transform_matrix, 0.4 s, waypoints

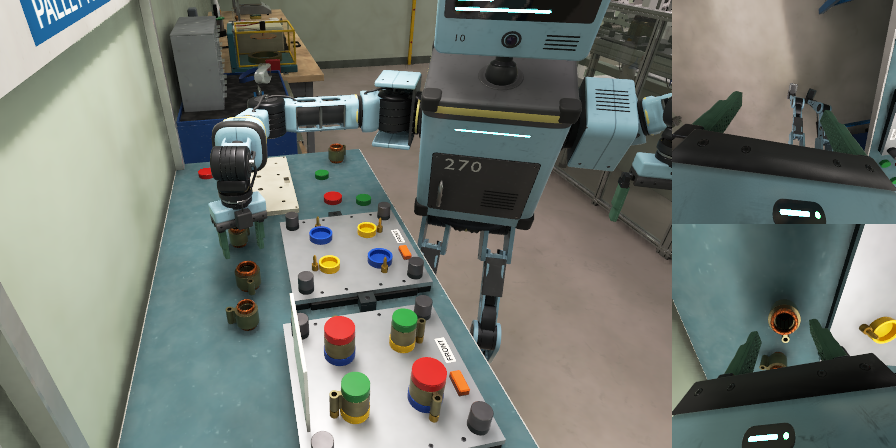R 492 -505 990, 0 0 -100, -70 72 0, 68. L 373 294 1127, 0 0 -100, 0 -100 0, 110. Base. Camera 1223 -86 1589, -81 -22 -55, -27 96 0
right matrix: -0.716 -0.698 0.000 0.492 -0.698 0.716 -0.001 -0.505 0.000 -0.001 -1.000 0.990; gripper: 0.068
left matrix: 1.000 0.001 0.001 0.373 0.001 -1.000 0.000 0.294 0.001 0.000 -1.000 1.127; gripper: 0.110
base: 0.000 0.000 0.000

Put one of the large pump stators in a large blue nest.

right matrix: -0.898 -0.439 -0.002 0.492 -0.439 0.898 0.000 -0.505 0.002 0.001 -1.000 0.962; gripper: 0.078
